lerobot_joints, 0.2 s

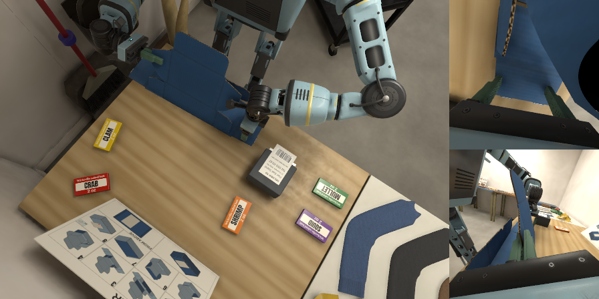R joints 15 24 -3 104 111 -87 -105, 347 -149 940, -8 100 -5, 89 9 44, 2. L joints 81 49 -98 117 63 -74 -18, 358 209 815, 0 0 -100, -100 2 0, 88. Torso joints 481. Base. Camera 742 265 1766, -27 -10 -96, -48 88 4
{"right_j1.pos": 15.5, "right_j2.pos": 24.5, "right_j3.pos": -2.9, "right_j4.pos": 104.1, "right_j5.pos": 111.4, "right_j6.pos": -86.8, "right_j7.pos": -105.1, "right_grip.pos": 2, "left_j1.pos": 81.5, "left_j2.pos": 48.8, "left_j3.pos": -98.2, "left_j4.pos": 117.4, "left_j5.pos": 62.5, "left_j6.pos": -74.4, "left_j7.pos": -17.6, "left_grip.pos": 80, "t1.pos": 480.6, "forward.pos": 0.0, "left.pos": 0.0, "turn_left.pos": 0.0}

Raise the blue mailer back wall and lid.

{"right_j1.pos": 14.2, "right_j2.pos": 24.4, "right_j3.pos": -3.0, "right_j4.pos": 104.5, "right_j5.pos": 109.9, "right_j6.pos": -88.6, "right_j7.pos": -112.4, "right_grip.pos": 0, "left_j1.pos": 80.9, "left_j2.pos": 48.8, "left_j3.pos": -98.4, "left_j4.pos": 116.8, "left_j5.pos": 61.8, "left_j6.pos": -73.9, "left_j7.pos": -16.7, "left_grip.pos": 80, "t1.pos": 479.7, "forward.pos": -0.2, "left.pos": 0.0, "turn_left.pos": 0.0}
